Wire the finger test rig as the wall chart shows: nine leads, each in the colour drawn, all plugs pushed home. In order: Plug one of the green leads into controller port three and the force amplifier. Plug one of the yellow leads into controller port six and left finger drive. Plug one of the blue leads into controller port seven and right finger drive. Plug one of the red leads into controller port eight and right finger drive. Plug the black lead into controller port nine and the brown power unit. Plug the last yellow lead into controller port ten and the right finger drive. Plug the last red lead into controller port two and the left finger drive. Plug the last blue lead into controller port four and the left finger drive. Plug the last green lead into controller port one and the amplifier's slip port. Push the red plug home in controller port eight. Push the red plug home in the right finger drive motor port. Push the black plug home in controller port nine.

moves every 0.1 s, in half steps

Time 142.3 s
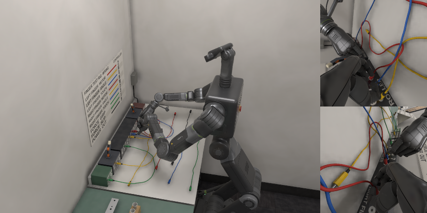C533 R467824702441579517477504403000t519536606i519554607m507545563r490542556l478541551e574775714 L463817662437577501477483404008t518470607i518436608m506457574r490460566l479461560e509780566

R480490501t500509496
R478490505
hold
hold
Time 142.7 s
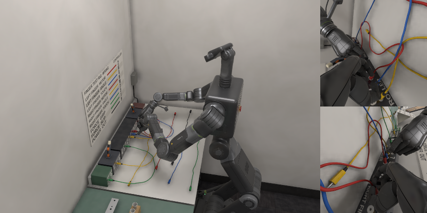C533 R465823702441579517477504403000t521536606i521554607m507545562r490543556l478542551e572775713 L463817662437577501477483404008t518470607i518436608m506457574r490460566l479461560e509780566

R494492499t498508496 L501500496500498500500e498498496
R500494498t498505497i499496497m500499503r500499502l500499501 L507500489500494500500
R506494497t497499499i498503499m499498507r500498506l501498505 L517500478502486502500
R512488498t497494501i497509500m499499507r500499506l500499506 L530500466505478505500
